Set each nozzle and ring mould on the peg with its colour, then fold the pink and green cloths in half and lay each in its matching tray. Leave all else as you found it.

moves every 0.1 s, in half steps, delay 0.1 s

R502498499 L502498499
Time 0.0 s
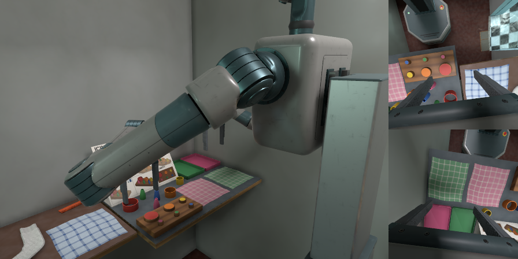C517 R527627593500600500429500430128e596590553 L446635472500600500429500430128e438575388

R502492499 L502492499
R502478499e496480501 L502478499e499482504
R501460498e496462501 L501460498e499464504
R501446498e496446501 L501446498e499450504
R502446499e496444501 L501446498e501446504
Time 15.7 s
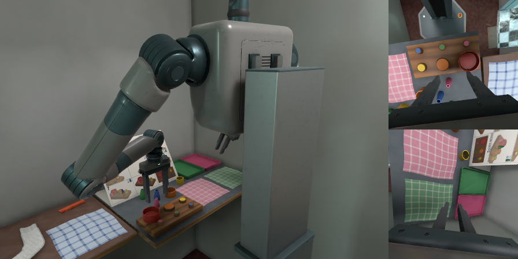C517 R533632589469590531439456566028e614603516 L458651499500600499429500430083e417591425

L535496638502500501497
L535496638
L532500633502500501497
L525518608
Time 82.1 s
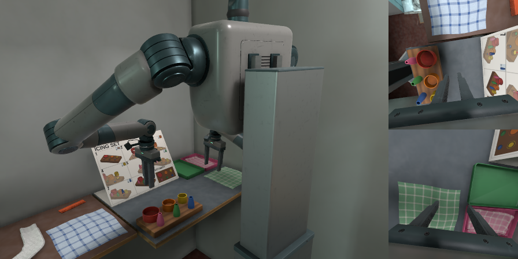C517 R526659590493599508432490573090e583608522 L447642507500600500430500571026e396563441

R550508400487502488500
R533506430
R519504460
R510502480
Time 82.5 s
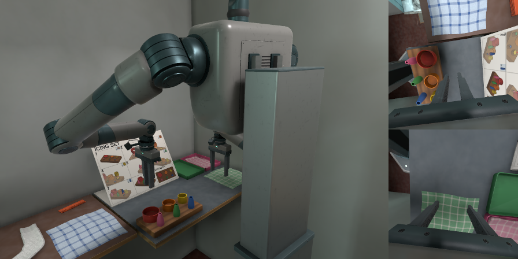C517 R533660575499600501432498574090e589611511 L447642507500600500430500571026e396563441

hold
R503498497498500499500
hold
hold
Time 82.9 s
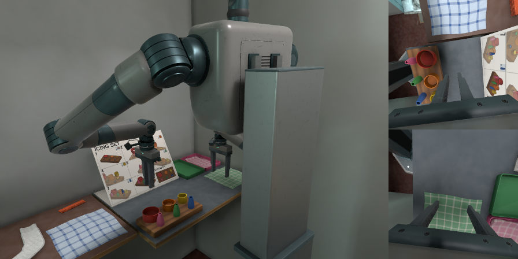C517 R534660574499600500432499574090e589611511 L447642507500600500430500571026e396563441

hold
hold
R501500498
R500500500
hold
R500500500
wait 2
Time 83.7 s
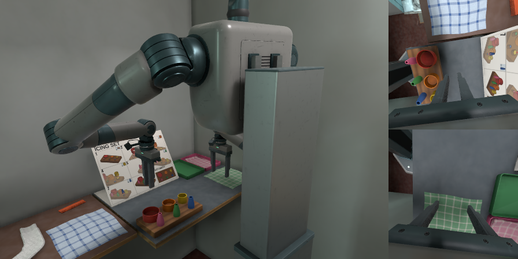C517 R534661574500600500432500574090e589611511 L447642507500600500430500571026e396563441

hold
R501524498
R501548498
R501560498
R502554499e503502497
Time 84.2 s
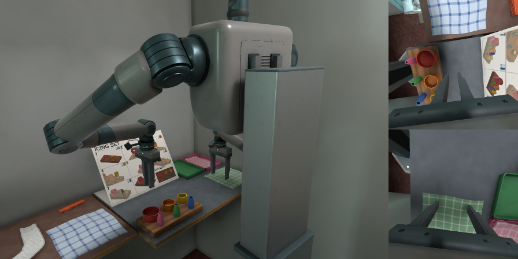C517 R534666574500600500432500574090e589611510 L447642507500600500430500571026e396563441

R502538499
R499522496
R482510481
R463506461
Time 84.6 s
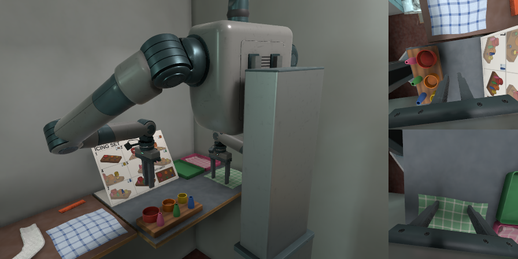C517 R534671574500600500432500574090e589611510 L448642507500600500430500571026e396563441

R439506436
R424506421
R414506411
R411506408
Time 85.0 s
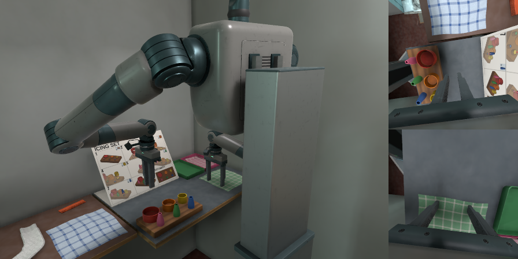C517 R524671565500600501432500574090e583613504 L448642507500600500430500571026e396563441

R410504405e447508450
R410504405
R412504406
R413504408
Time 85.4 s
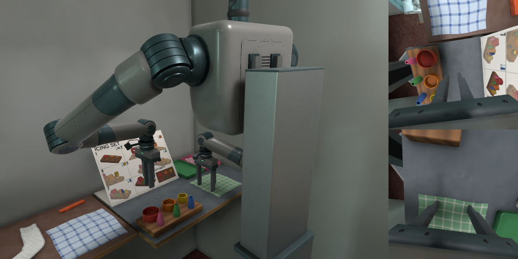C517 R512671553500600501432500573090e577614498 L447642507500600500430500571026e396563441

R423504417
R434504430
R455504451
R475500470
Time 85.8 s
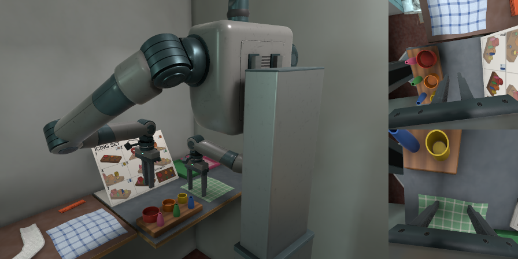C517 R499671540500600501432500574090e567614490 L447642507500600500430500571026e396563441

R496476484e498500499
R516452494499500502490
R558446507499500502490
R599456518500500500460
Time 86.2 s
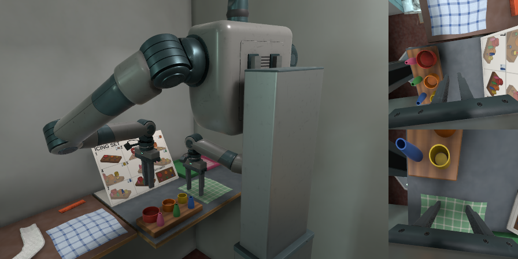C517 R500666539500600500432499574080e569614489 L447642507500600500430500571026e396563441

R630474525500500500460
R642482526500500500460e609498504 L508498500
R646486527500500500484 L528502503
R642486528 L556508509
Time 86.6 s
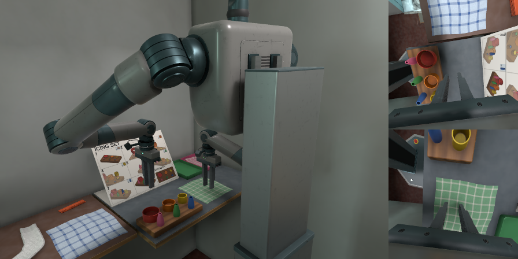C517 R519662542499600501432499574028e580615489 L448642507500600500430500571026e396563441

R628488524 L588514513
R608488521 L611518518
R577492515 L625520521500502500500
R545494508 L629522520500502500503
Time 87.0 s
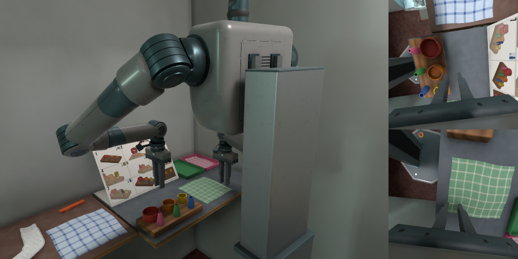C517 R539661546499600500432499574028e597613488 L461645510500600500430500571026e402568448

L631522521
L630522518502502499500
L631522521502502499500
L631522521e594536565
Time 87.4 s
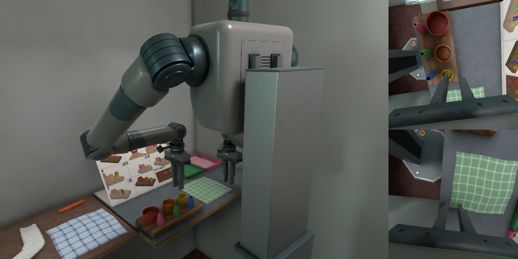C517 R542660547499600500432499574028e601612488 L482648513500600500431500572029e415576459

L631522521500502500500
L629524520
L614534516500502500500
L592546512
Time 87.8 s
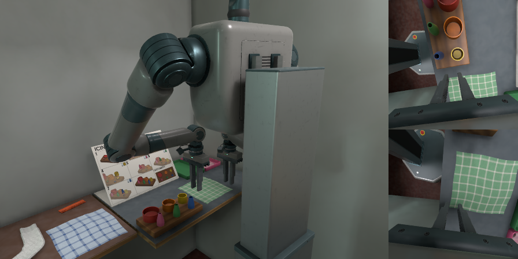C517 R543660547499600500432499574028e601612488 L505653517500600499431500573029e435583471

L559544505
L531534502
L511520499
hold
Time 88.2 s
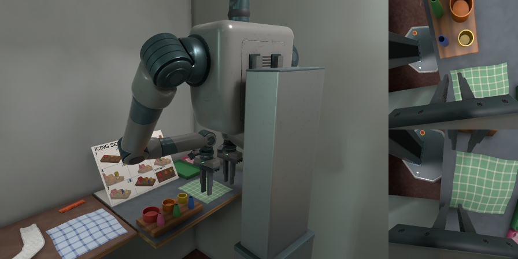C517 R543660547499600500432499574028e601612488 L512660518500600499432500573029e442586472

hold
hold
hold
R504526501 L502524501
R505550503500498500500 L503548503
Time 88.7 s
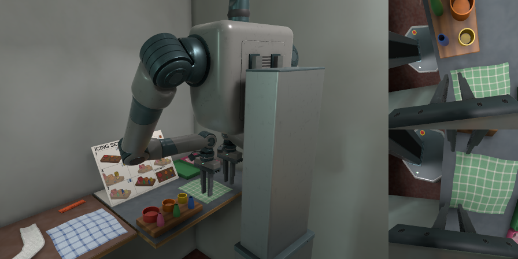C517 R543660547499600500432499574028e601612488 L513660518500600500432500573029e442586472

R507562504e511498499 L505562503
R505558503500498500500e510498501 L505556503502498501500
R504540501 L504540501
R502524501 L500524500
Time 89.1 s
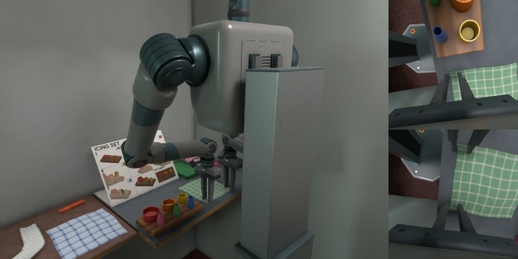C517 R544671548500600500431500573028e603612488 L514670519500600500431500573029e446589471

R497510503 L493512502
R492508508 L490504508
R486508513 L486504513
R483506516 L481504516
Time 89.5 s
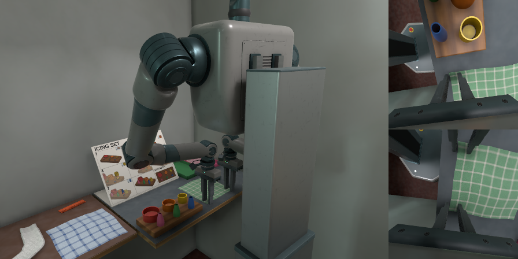C517 R543671549500600500431500573026e603612488 L513671520500600500431500573029e446589470

hold
R489508509500500500490 L487504509500500500472
R492508506500500500490
R498508501500500500491
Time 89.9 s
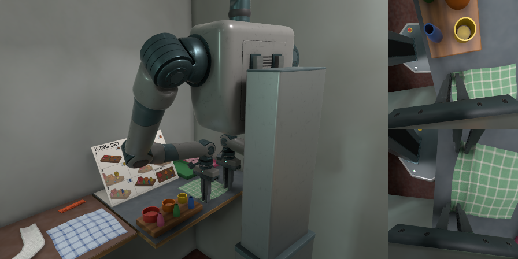C517 R541671551500600500432500573015e600612490 L511671522500600500431500572002e445588471

R498506499500500500492
hold
hold
hold
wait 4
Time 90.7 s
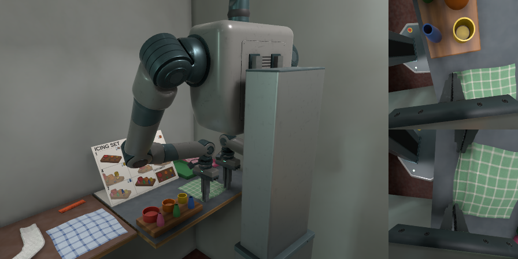C517 R541671551500600501432499573006e600612490 L511671522500600500431500573002e445588471

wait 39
R501496496499500502500 L499492498502500501500
R501476498503500505500 L496474499503500503500
R495450505508500508500 L490448508508500508500
R484424514515500514495 L481422516515500514500
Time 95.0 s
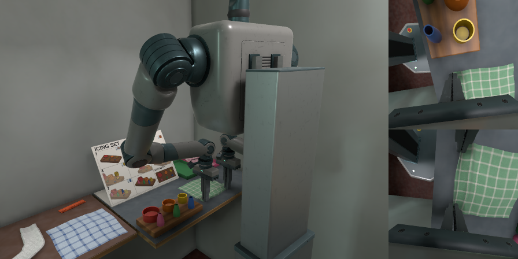C517 R541670551498600501432498573005e601612490 L511669522499600502431498572002e445588471

R469412529520500520500 L467412528520500520500e481462532
R455410544523500523500 L453410545523500523500
R440422560521500520500 L438422560521500522500
R428438574518500517500e459506553 L428438574516500519500
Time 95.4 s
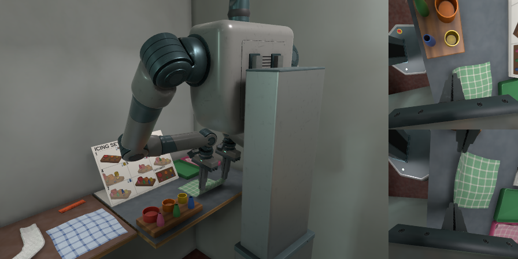C517 R536656556488599512433483572002e601612489 L506656528489599512432483572002e442583475

R422462581510500509500e441506573 L420464582509500511500
R419488584502500501500 L417490583501500502500
R423514579492500492500 L420516580494500492500
R429538572485500486500 L426538573486500484500
